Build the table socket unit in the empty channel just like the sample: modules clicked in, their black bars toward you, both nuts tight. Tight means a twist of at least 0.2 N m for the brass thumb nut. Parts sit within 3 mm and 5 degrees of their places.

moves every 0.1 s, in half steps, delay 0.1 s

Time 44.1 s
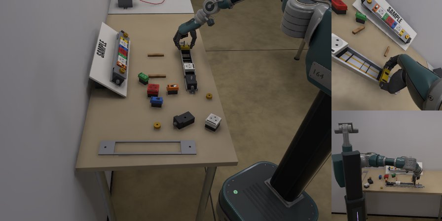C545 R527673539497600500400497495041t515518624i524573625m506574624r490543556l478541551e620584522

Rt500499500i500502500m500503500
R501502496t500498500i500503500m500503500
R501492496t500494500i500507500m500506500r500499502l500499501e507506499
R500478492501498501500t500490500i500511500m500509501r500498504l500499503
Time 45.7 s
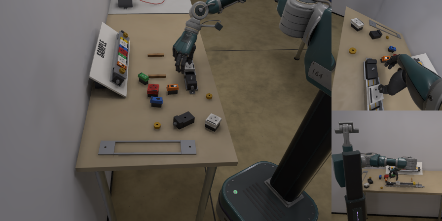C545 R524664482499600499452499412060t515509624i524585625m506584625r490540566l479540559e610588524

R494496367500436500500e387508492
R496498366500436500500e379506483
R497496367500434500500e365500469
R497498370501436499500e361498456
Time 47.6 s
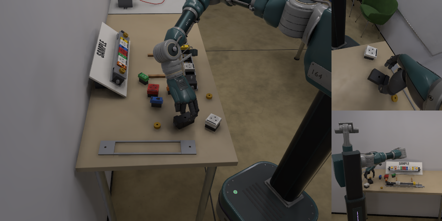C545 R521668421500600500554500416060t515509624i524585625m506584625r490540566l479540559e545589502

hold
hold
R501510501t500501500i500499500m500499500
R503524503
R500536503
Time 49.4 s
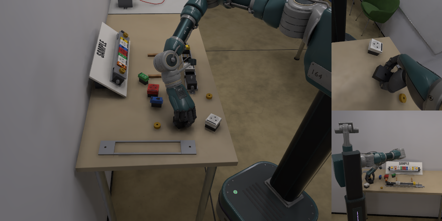C545 R521678422500600500554500416037t515520624i524571626m506572626r490540566l479540559e543591500

R503500500t503533489i498487496m499486494r500500497
Rt504534488i498484495m499485494r500500497l500500497
R503488500t503534488i498481495m499481494r500500497
R503470500r500500497l501501498
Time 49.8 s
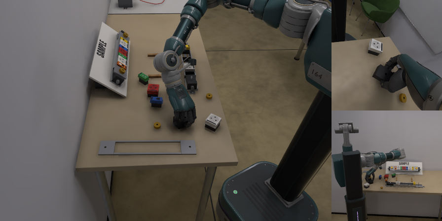C545 R521678422500600500554500416034t515523624i523572625m506572625r490540563l479540556e543591500

R503452500r500500497l501501498
R501440501501502501500r500500497l500501498
R502442517501508501500t503533489i499483496m500484494l500500498
R505452540500518500500t503531489i499484496r500501497l500500498
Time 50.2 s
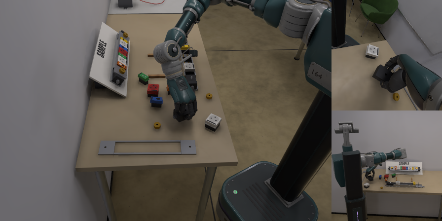C545 R521668422500600500553500415034t515522624i523571625m506571625r490540559l479541554e546589503

R507466568499530499500t502530490i499485496m500485495l500501498
R507480593500544500500t502528491m500486495
R508490615500554500500i498486496r499501499l500501499e627508563
R507496626500560500500t502527492i498487497m499487496e639512555
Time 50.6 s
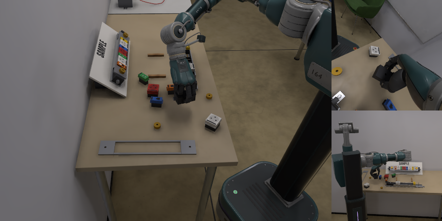C545 R522661439500600500529500404034t515522624i524571625m507571625r490541557l478542552e563588514

R507498629500562500500t502526492r500502499e635514539
R510498629501562499500i499487497e628502527
R510498632501562499500e620498515
R509496633500562500500e607500505
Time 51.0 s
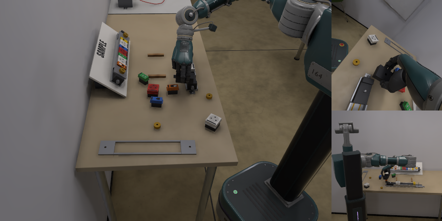C545 R524661467500600499483499401034t515522624i523572625m506572625r490543556l478542551e592590524

R509498633501560501500e592504498
R507502632503562500500e578498494
R506504633501562499500e560498493
R503502636500562500500e548500492
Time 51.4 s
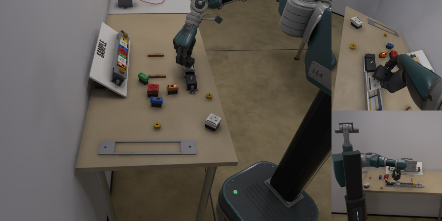C545 R525661497500600499440500420034t515522624i524572625m506572626r490543556l478542551e613590524

R503500636501562501500e535496494
R504500634503562500500e526496495
R505500629501560499500
R503498625500558500500
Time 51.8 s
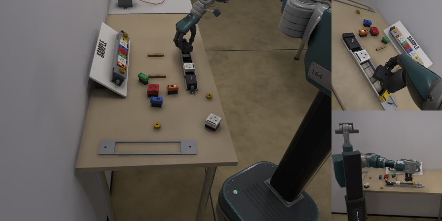C545 R526662527500600499411499455034t515522624i524572625m506572626r490543556l478542551e622589522

R502498609501552501500e493494501
R503502586503542500500e489498503
R502508557503528500500e484502504
R497514528503516500500e486504503
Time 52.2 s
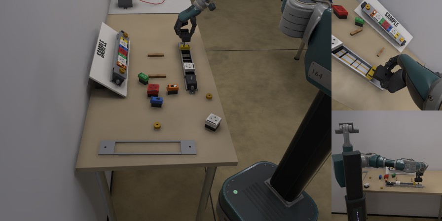C545 R528662549499600499401499489034t515522624i524572625m506572626r490543556l478542551e623588522

R496512510e490506501
R497506500501502499500e489508503
hold
hold
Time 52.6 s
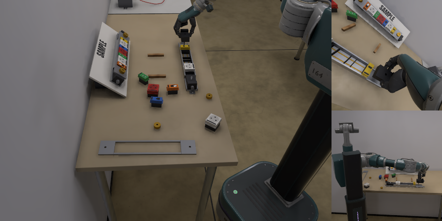C545 R527664552500600499400500495034t515522624i524572625m506572626r490543556l478542551e621588522

hold
R500498497
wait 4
R497498494
hold
hold
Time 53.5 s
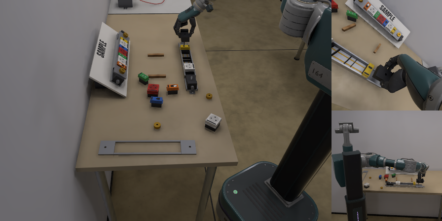C545 R527664552500600500400500494034t515522624i524572625m506572626r490543556l478542551e621588522

hold
R497500494
R497500491501500501500
R497502489
R500506492
R500510494
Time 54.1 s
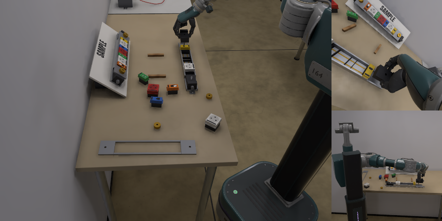C545 R527665551499600500400499494034t515522624i524572625m506572626r490543556l478542551e621588522

R500512497
R499510499
R499510499
R500510497
